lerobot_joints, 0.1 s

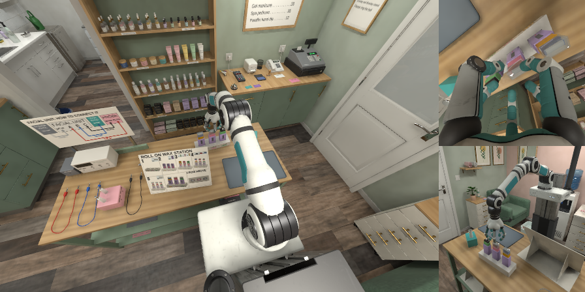R joints -2 64 57 0 58 -1, 765 27 223, 1 0 -100, 100 6 1, 55, tips 0 -35 146, 34 -11 146, 20 29 146, -20 29 146, -34 -11 146. Torso joints 924. Base. Head -14 53. Camera 17 170 1002, 58 -15 -80, -25 -97 0
{"j1.pos": -2.0, "j2.pos": 63.8, "j3.pos": 57.3, "j4.pos": 0.1, "j5.pos": 58.4, "j6.pos": -1.4, "grip.pos": 34, "thumb_x.pos": 0.0, "thumb_y.pos": -35.4, "thumb_z.pos": 146.2, "index_x.pos": 34.5, "index_y.pos": -10.9, "index_z.pos": 146.3, "middle_x.pos": 20.4, "middle_y.pos": 28.7, "middle_z.pos": 146.1, "ring_x.pos": -20.5, "ring_y.pos": 28.6, "ring_z.pos": 146.4, "little_x.pos": -34.3, "little_y.pos": -10.9, "little_z.pos": 146.2, "t1.pos": 923.6, "forward.pos": 0.0, "left.pos": 0.0, "turn_left.pos": 0.0, "pan.pos": -14.3, "tilt.pos": 52.7}

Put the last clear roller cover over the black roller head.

{"j1.pos": 0.2, "j2.pos": 58.8, "j3.pos": 66.7, "j4.pos": 0.2, "j5.pos": 54.0, "j6.pos": -3.7, "grip.pos": 34, "thumb_x.pos": 0.0, "thumb_y.pos": -35.7, "thumb_z.pos": 146.3, "index_x.pos": 34.5, "index_y.pos": -10.7, "index_z.pos": 146.4, "middle_x.pos": 20.5, "middle_y.pos": 28.7, "middle_z.pos": 146.0, "ring_x.pos": -20.4, "ring_y.pos": 28.3, "ring_z.pos": 145.6, "little_x.pos": -34.2, "little_y.pos": -10.7, "little_z.pos": 146.3, "t1.pos": 923.6, "forward.pos": 0.1, "left.pos": 0.0, "turn_left.pos": 0.0, "pan.pos": -14.3, "tilt.pos": 52.7}
